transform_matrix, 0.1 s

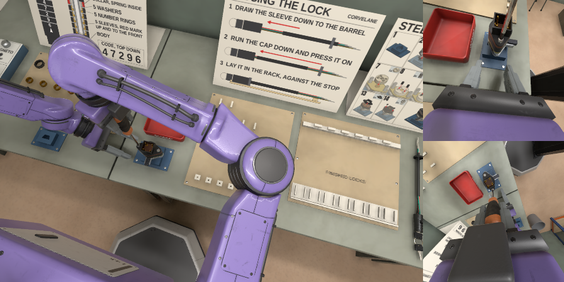R 392 70 234, -1 -1 -100, -98 21 1, 30. L 391 112 34, 6 -76 -64, -100 -8 0, 50. Base. Camera 218 -217 787, 34 13 -93, 34 -94 0
right matrix: -0.206 -0.979 -0.012 0.392 -0.979 0.206 -0.010 0.070 0.013 0.009 -1.000 0.234; gripper: 0.030
left matrix: 0.046 -0.997 0.061 0.391 -0.640 -0.077 -0.765 0.112 0.767 -0.004 -0.642 0.034; gripper: 0.050
base: 0.000 0.000 0.000

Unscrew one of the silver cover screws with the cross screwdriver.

right matrix: -0.230 -0.973 -0.012 0.393 -0.973 0.230 -0.010 0.069 0.013 0.010 -1.000 0.235; gripper: 0.000
left matrix: 0.047 -0.997 0.061 0.392 -0.640 -0.077 -0.765 0.112 0.767 -0.003 -0.642 0.034
